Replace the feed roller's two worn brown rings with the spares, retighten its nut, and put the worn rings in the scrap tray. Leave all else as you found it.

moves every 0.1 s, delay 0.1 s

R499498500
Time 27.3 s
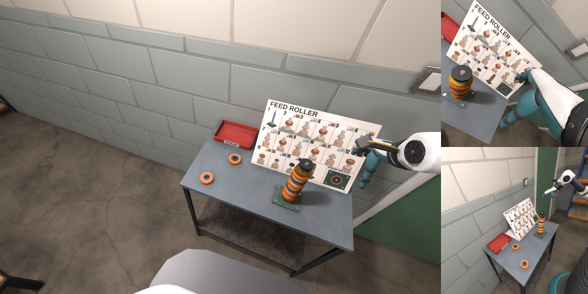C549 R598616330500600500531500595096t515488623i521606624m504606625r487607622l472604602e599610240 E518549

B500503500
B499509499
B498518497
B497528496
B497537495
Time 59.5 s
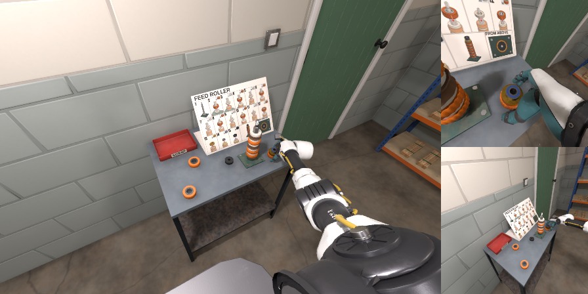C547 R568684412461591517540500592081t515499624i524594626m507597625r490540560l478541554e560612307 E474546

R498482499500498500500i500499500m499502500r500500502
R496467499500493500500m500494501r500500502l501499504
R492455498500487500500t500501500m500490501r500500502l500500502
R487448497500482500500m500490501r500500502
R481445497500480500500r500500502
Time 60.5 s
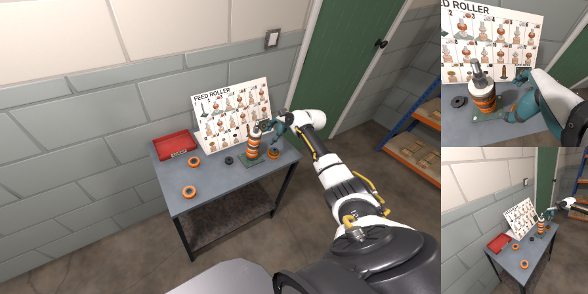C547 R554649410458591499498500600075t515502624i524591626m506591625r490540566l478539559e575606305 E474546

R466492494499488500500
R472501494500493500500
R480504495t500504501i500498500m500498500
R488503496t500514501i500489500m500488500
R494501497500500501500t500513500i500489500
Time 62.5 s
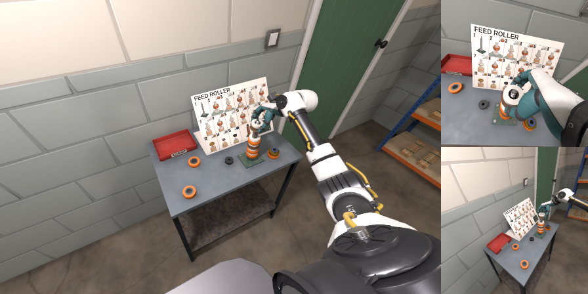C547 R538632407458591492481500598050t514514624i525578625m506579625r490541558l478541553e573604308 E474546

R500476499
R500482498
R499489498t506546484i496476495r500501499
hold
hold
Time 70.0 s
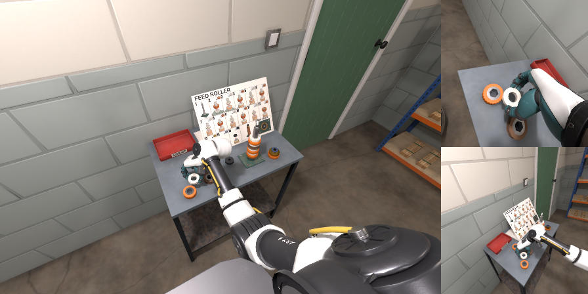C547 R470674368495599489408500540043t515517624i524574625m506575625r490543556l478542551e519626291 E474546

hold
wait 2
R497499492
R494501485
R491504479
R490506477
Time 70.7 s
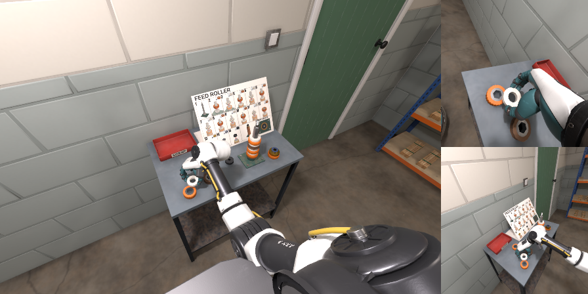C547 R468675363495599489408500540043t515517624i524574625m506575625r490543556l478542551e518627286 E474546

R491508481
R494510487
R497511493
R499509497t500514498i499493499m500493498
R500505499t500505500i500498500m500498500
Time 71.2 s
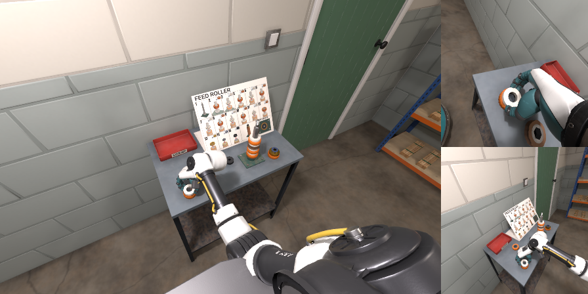C547 R466680358495599489408500540043t515517624i524574625m506575625r490543556l478542551e517629281 E474546

Rt500499500i500501500m500501500
R500502499t500497500i500504500m500504501
Rt500496500i500506500m500506501
Rt500485500i500516500m500519501r500500503l501498502
Rm500522500r500499504l501498506
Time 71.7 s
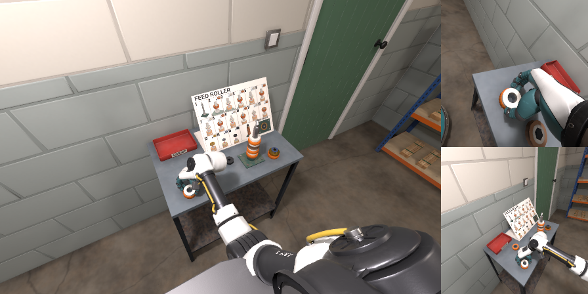C547 R466680358495599489408500540051t515512625i524579625m506575625r490543556l478542551e517629282 E474546

Rt500492500r500498507l500499504
Rt500499500m500503500r500499504l500499503
Rt500502500m500497500r500501503l500500502
R500497499m500496500r500500502
R500497500r500500502l501500502
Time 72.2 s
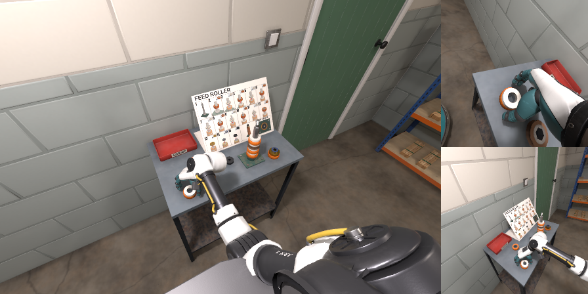C547 R466681358495599488408500540075t514502625i524591625m506593625r490542563l478539557e517629281 E474546

Rm500499500
Rr500500502l500500502
hold
Rr500499501l500500501
R501496503500501500500
R505492511
R512484520499504501500
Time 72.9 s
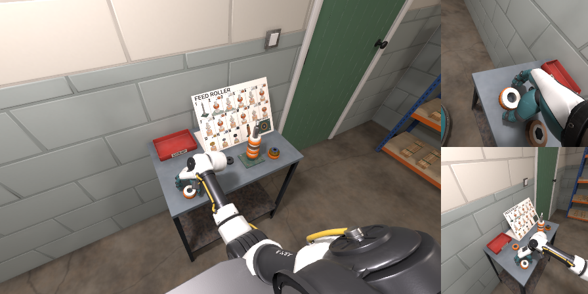C547 R466680359495599488409500541074t514502625i524591625m506592625r490540566l478539560e517628283 E474546

R518475527498507502500
R525467530497510502500
R529460530497512502500
R531458527496512502500
R532457525496512502500
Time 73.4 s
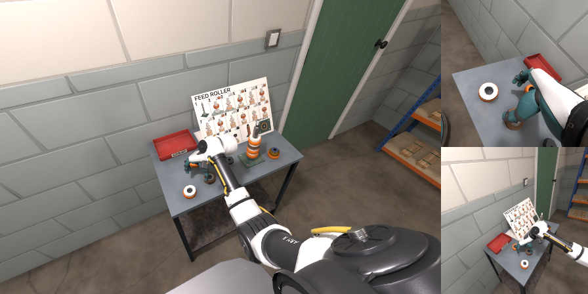C547 R476668372491599486415500552074t514502625i524591625m506592625r490540566l478539560e525626292 E474546

R534457523496512502500
R535457522497512503500
R536459521497512503500
R538459522497512503500
R539460522497512503500
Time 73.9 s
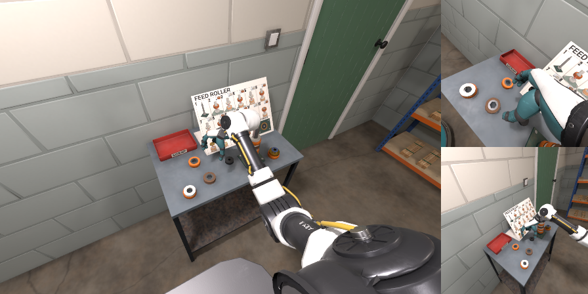C547 R495645385482597482429500571074t514502625i524591625m506592625r490540566l478539560e543619305 E474546

R540463521497512503500
R543465521497512503500
R545469521497512503500
R546476522498511504500
R547484522499511504500
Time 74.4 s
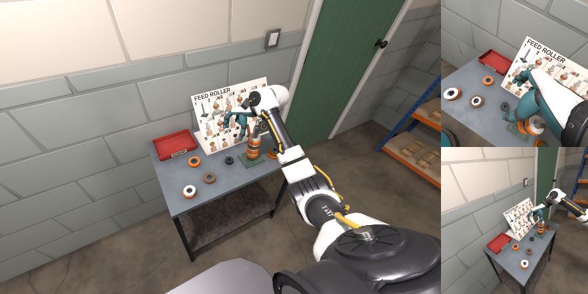C547 R516628397473595482445501584074t514502625i524591625m506592625r490540566l478539560e561607312 E474546

R545498520498511503500
R538512517498510503500
R529527513499510503500
R521540508500511503500
R513546504499510503500
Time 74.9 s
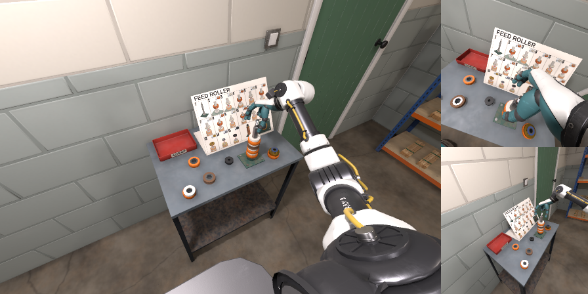C547 R535634406464592485462500592074t514502625i524591625m506592625r490540566l478539560e568603312 E474546

R506544501499509503500
R502535499500506501500
R500524498
R499513498501501500500t501511500i500488500m500488500
R499505499
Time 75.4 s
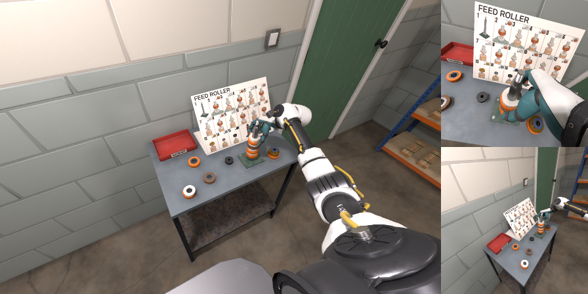C547 R538652407460591488472500596074t514502625i524591625m506592625r490540566l478539560e566607309 E474546

R500501498500500500500t500510500i500488500m500488500
Rt500510500i500488500m500488500
Rt500507500i499497500m500498500
Rt502525496i498490498m500491497r500500498l501500498
R499498498t503542489i497482496m500484494r500500497
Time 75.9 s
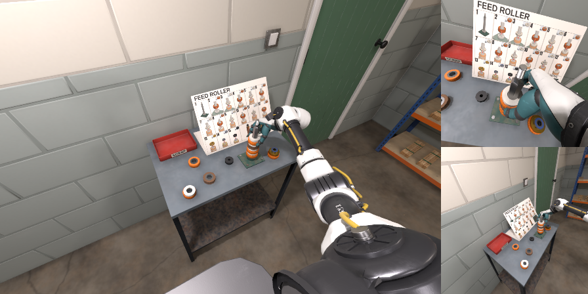C547 R538653407459591488472500596053t515511625i525578626m506578626r490540566l478539560e565607309 E474546

Rt504544486i498479495m500481493l501500497
Rt504546484i498474494m499477493r500500497
Rr500500497l501500497
R499497498
Rr500500497l500500498
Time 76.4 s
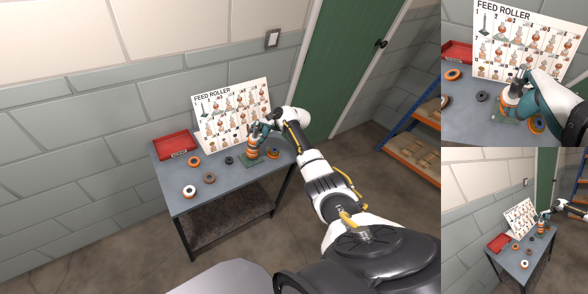C547 R538653407459591488472500596050t515514625i525578625m505578625r490540561l479539555e565607309 E474546

Rl500500498
hold
Rr500501498l500501498
R499496498
R499489498
R499480499r500501499l500501499
R500468499
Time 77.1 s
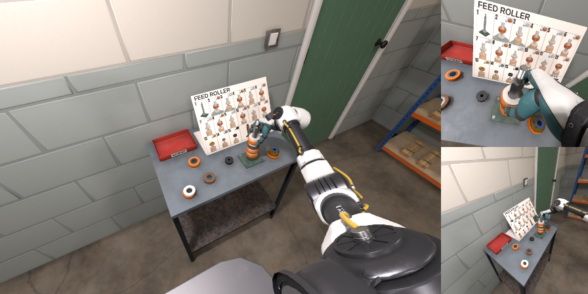C547 R538652407459591488472500596050t515514625i525578625m505578625r490541558l479540552e566607309 E474546

R500459499
R500452498r500501499l500501499
R499451498
R499456499
R499463499
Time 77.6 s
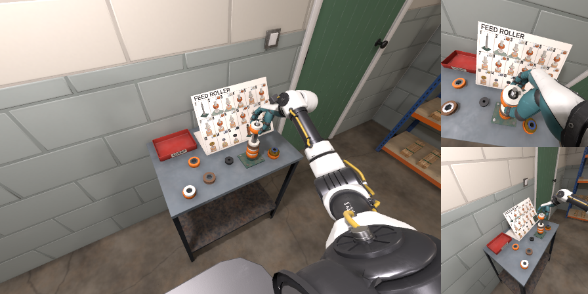C547 R538633407460591488472500596049t515514625i525578625m505578625r490542556l478542551e571603310 E474546

R500471499
R500479498
R500488498
hold
hold
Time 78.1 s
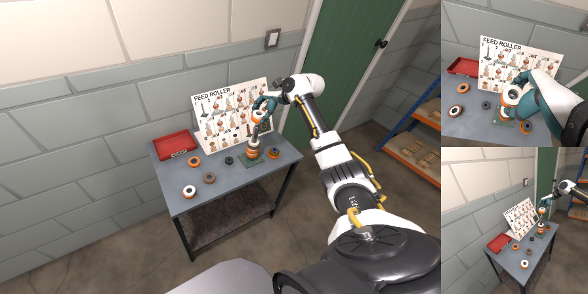C547 R538621407459591488472500596049t515514625i525578625m505578625r490542556l478542551e573599312 E474546

hold
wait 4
R494497492
R488496485500501500500
R481496477500502500500
R476498471500503500500
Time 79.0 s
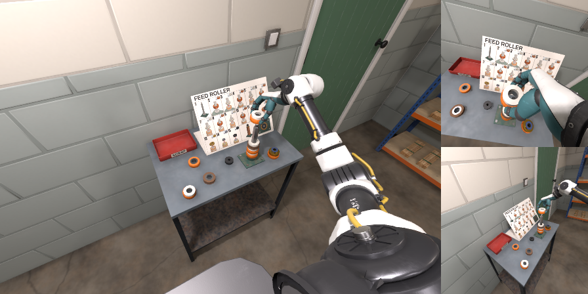C547 R535621403459591488473500596049t515514625i525578625m505578625r490542556l478542551e576601308 E474546

R472505467
R472513467500502500500
R474525470500503500500
R477535474500503500500
R482544480500503500500
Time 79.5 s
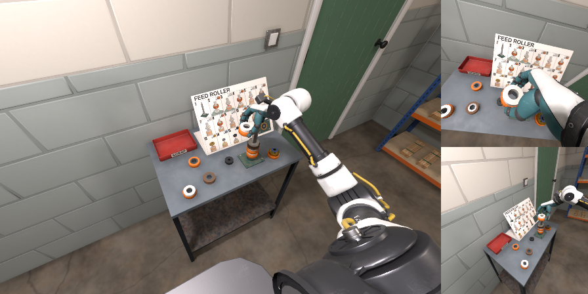C547 R522628389459591491478500597049t515514625i525578625m505578625r490542556l478542551e576612297 E474546

R485550484500503500500
R490552488500504500500
R493553491500504500500
R495554494500503500500t505545484i496474493m501477492r499501500
R496554496500503500500
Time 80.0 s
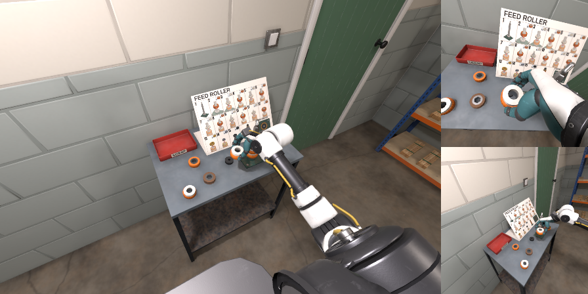C547 R517655383458591493484500599049t515514625i525578625m505578625r490542556l478542551e565624285 E474546

R498549497500503500500
R499545497500503500500
R499537498500503500500
R499529499
R499520499
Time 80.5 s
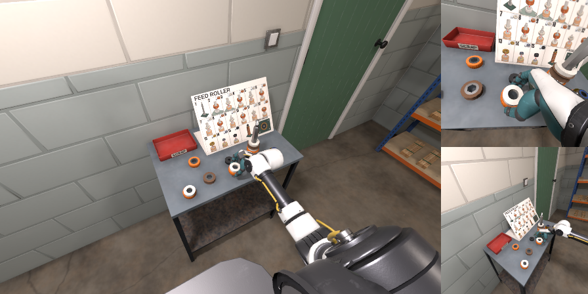C547 R516677382458590494488501599049t515514624i525578625m506578625r490543556l478542551e558628282 E474546

R499513499t504535491i497480496m500483495
R499507499t501512499i499493499m500494499
Rt500499500i500501500m500501500
R500499499t499497500i500503500m500504500
Rt500496499i500506500m500506500
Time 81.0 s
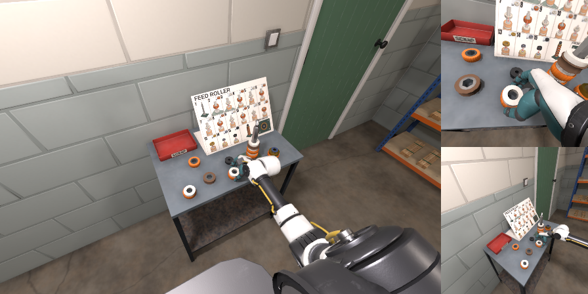C547 R516684382458590495489500599052t516511625i525578625m506578625r490543556l478542551e555629282 E474546

Rt500486499i499516500m500517500r500498503l501498504
Rt500488499i499512500m500519500r501497504l500499503
Rt500494500i499506500m501517500r500498506l501498506
Rt500502500m501510499
R500493499r500500503l500500502
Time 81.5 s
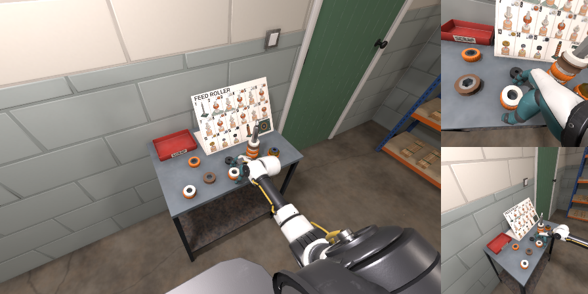C547 R516684382458590495489500599082t515499624i524593626m506598625r490540560l478540554e555629282 E474546

R500483499i500499500m499500500r500500502l500500502
R505469499m499492501r500500502
R511458498m500490501r500500502l501499503
R521452498m500491501r500500502l500500501
R529452498500500500500l500500501
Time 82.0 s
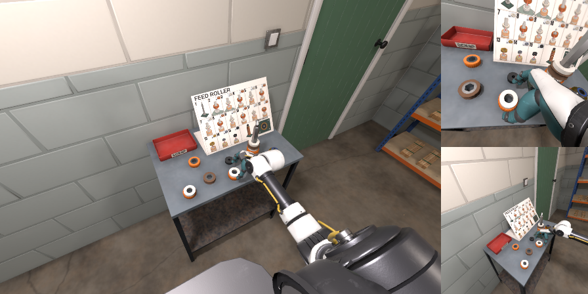C547 R519672381458591495489500599076t515502624i524591626m506594625r490540565l479539559e566626282 E474546

R536453500
R540457503500500500500
R543462508
R545466514
R542475522
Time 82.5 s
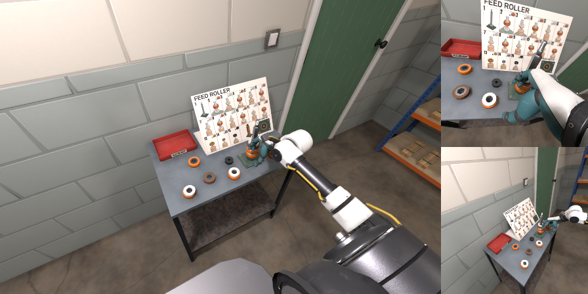C547 R536652383458591496489500599075t515502624i524591626m506591626r490540566l478539559e588610285 E474546

R536486529
R526498534
R514508536
R498518534
R484524530
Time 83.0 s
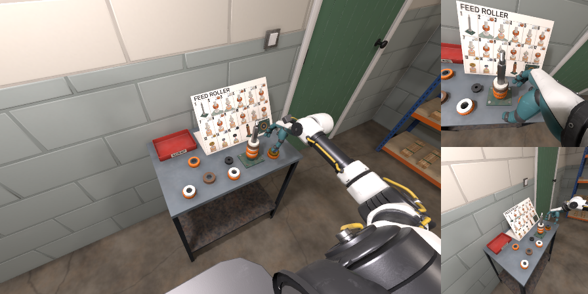C547 R553647398458590495489500599075t515502624i524591626m506591626r490540566l478539559e588602296 E474546

R472526521
R467522510
R470516502
R478510498t500503501m500499500
R487505498t500514501i500489500m500488500
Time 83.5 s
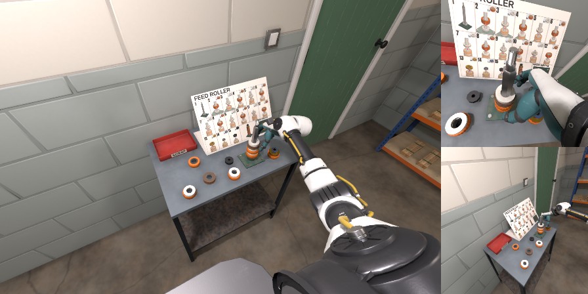C547 R541660407458591495489500599074t515502624i524591626m506591626r490540566l478539559e566612304 E474546

R493501498
Rt500510500i500490500m500488500
Rt500496500i500488500m500488500
Rt500506499i500496499m500495498
Rt502526495i499490498m500489496r500500497l501500498
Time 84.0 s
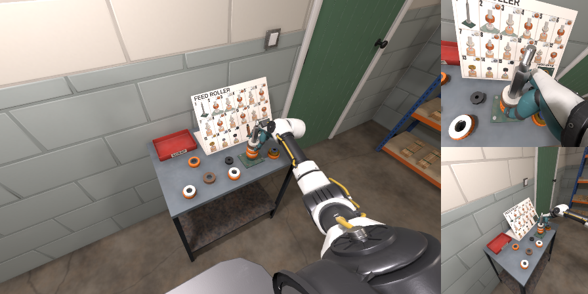C547 R538661407458591495489500599054t515510625i524579626m506579627r490540566l478539559e564613304 E474546

Rt504544488i498484497m500483494
Rt504545486i498481496m500480494r500500497l501500497
Rt504546485i498476495m499476493r500500497
Rm499475492l501500498
Rr500500497l501500498
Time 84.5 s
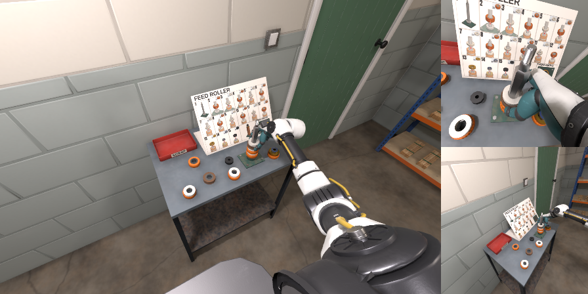C547 R538661407458591495489500599050t515514624i524579625m506579625r490540562l479539556e565613304 E474546

R499497499t505546484r500500497l500500498
hold
Rr500501497l500500498
R500497499
R500495499
R500488499r500501499l500501499
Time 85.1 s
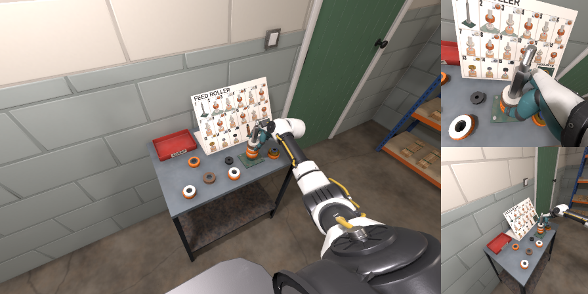C547 R538661407458591495489500599050t515514625i524579625m506579625r490541557l479539553e565613304 E474546

R499480498
R499471498
R499462499r499501499l500501499
R500453499
R499449498
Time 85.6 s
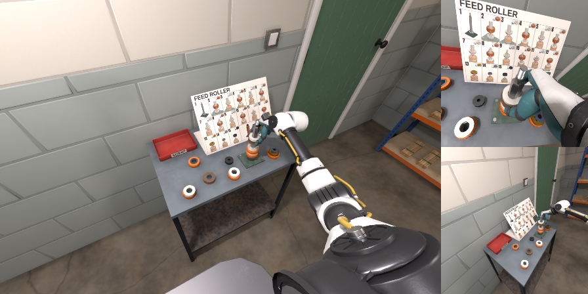C547 R538649407458591495489500599050t515514625i524578625m506579625r490542556l478541551e569610305 E474546

R499448498
R499452499
R500460499
R500466499
R500475498
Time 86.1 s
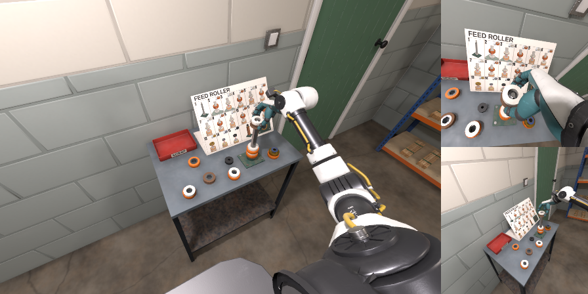C547 R538626407458591495489500599050t515514625i525578625m506579625r490542556l478541551e574603308 E474546

R499482498
R499490498
R500495499
hold
hold
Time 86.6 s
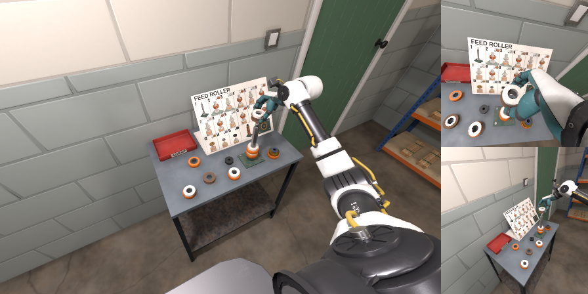C547 R538621407458591495489500599050t515514625i525578625m506579625r490542556l478541551e575602309 E474546

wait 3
R499498498
hold
hold
R498498498
R492497497t506546484i497476494r500501500l500501500
R483496495
R472497493
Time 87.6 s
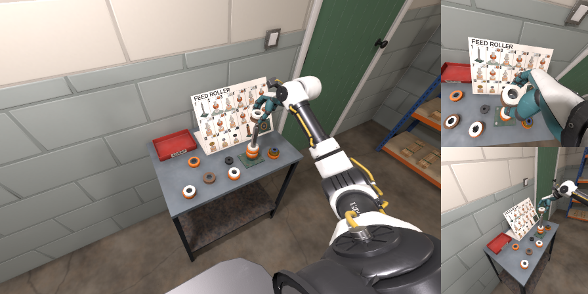C547 R536621406458591495489500599050t515514625i524579625m506578625r490542556l478542551e574602309 E474546

R465502492
R459512490
R458522490
R460532490
R465538491
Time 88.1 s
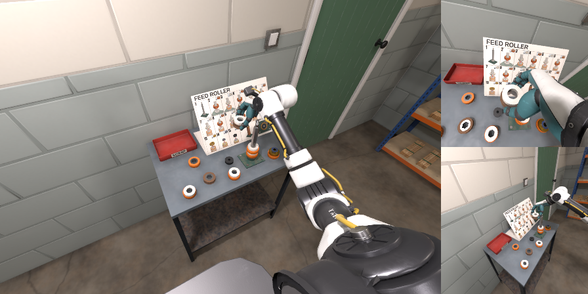C547 R516629402458591495489500599050t516514625i524579625m506578625r490543556l478542551e557614306 E474546

R469543492
R472547492
R475547493
R477548494
R479549495
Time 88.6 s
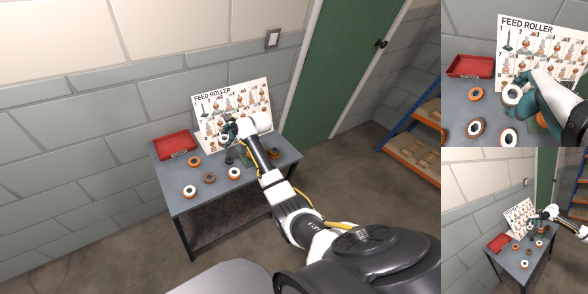C547 R503651400458591495489500599050t516513625i524579625m505578625r490543556l478542551e545621301 E474546

R481550494
R485545495
R488541496t503546484m500477493
R492534497
R495527498
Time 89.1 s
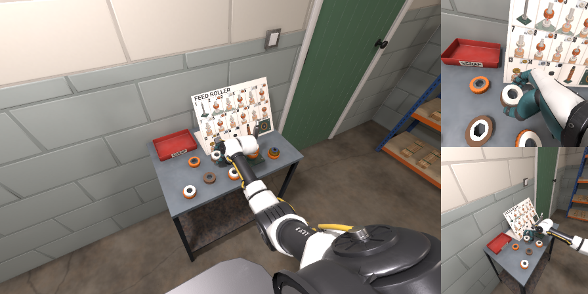C547 R495677398458591495489501599050t516514625i524578625m505578625r490543556l478542551e534624298 E474546

R498519499
R499513499t502536491i498482497m500482495
R500506499t500513499i499494500m500494499
Rt500499500i500501500m500501500
R500499498t500497500i500503500m500503500
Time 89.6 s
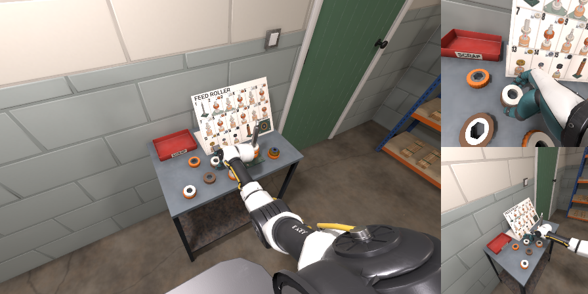C547 R495684398458591495489500599053t516511625i524579626m505578626r490543556l478542551e532623299 E474546

Rt501496499i500505500m500505500
Rt500486499i500516500m500517500r500499502l501498503
Rt500489499i500512500m501518499r500498506l500499503
Rt499494500i500505500m501517499r500499504l500499504
Rt499501500m501510498
